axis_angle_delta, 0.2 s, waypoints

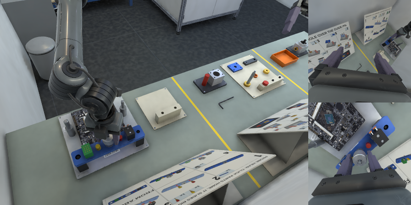R 310 -484 973, 0 0 -100, 72 69 -1, 46. L 495 107 1239, 32 -68 -66, -84 -53 15, 94. Base. Camera 618 -595 1563, -45 43 -79, 62 78 7

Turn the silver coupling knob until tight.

right position: 0.1 0.0 0.0; rotation: 0.00 0.00 1.00 25.0
left position: 0.0 0.0 0.0
